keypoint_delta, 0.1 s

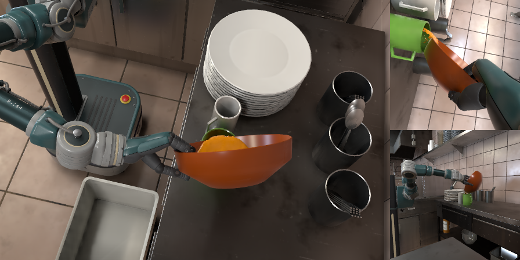R 47 800 301, 73 41 -54, 65 -20 73, 0, tips 16 45 123, 21 57 124, 5 58 125, -13 58 121, -28 64 108. Camera 1485, 7 89 45, 100 -8 0

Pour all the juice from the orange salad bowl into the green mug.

R498500506502490495502491495t499535478i499486494m499492497r500496498l500497500
